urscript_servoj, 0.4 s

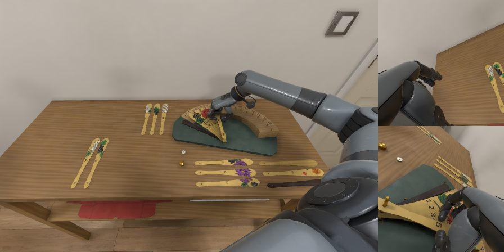R joints 26 77 -31 92 107 -58 -49, 563 -388 44, 0 0 -100, 57 82 0, 5, tips 17 30 107, 25 61 109, 6 44 67, -13 42 59. L joints 25 61 7 129 60 -103 37, 516 319 295, 0 0 -100, -100 0 0, 96, tips 17 13 122, 29 -106 123, 6 -107 125, -18 -107 121. Torso joints 631. Base. Head -25 46. Camera 123 -34 567, 63 -29 -72, -42 -91 0
servoj([0.4535, 1.3501, -0.5401, 1.6065, 1.8610, -1.0052, -0.8494]) # right
rq_move(241) # right
set_thumb([0.017, 0.030, 0.107]) # right
set_index([0.025, 0.061, 0.109]) # right
set_middle([0.006, 0.044, 0.067]) # right
set_ring([-0.013, 0.042, 0.059]) # right
servoj([0.4294, 1.0627, 0.1167, 2.2459, 1.0494, -1.7932, 0.6421]) # left
rq_move(0) # left
set_thumb([0.017, 0.013, 0.122]) # left
set_index([0.029, -0.106, 0.123]) # left
set_middle([0.006, -0.107, 0.125]) # left
set_ring([-0.018, -0.107, 0.121]) # left
set_torso([0.631])
set_base([0.000, 0.000, 0.0000])
set_head([-0.4377, 0.8018])

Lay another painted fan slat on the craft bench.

servoj([0.4562, 1.3543, -0.5361, 1.6106, 1.8637, -1.0097, -0.8449]) # right
rq_move(255) # right
set_thumb([0.017, 0.033, 0.106]) # right
set_index([0.025, 0.058, 0.107]) # right
set_ring([-0.013, 0.042, 0.060]) # right
set_base([0.000, 0.000, -0.0001])
